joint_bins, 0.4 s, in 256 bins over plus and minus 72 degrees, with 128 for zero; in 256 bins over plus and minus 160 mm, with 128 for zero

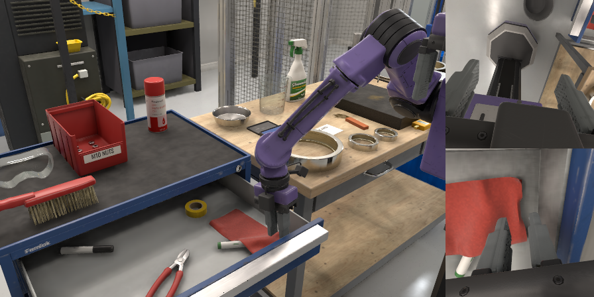R joints 134 -11 -22 106 64 -53 -45, 478 -300 64, 0 17 -98, -16 97 17, 24. L joints 144 6 74 66 94 133 -170, 424 -14 474, 0 0 -100, 0 -100 0, 94. Torso joints 762. Camera 1040 226 683, -53 -71 -46, -80 60 0

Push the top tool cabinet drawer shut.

138 130 133 129 112 128 137 65 128 128 128 128 128 128 128 255 128
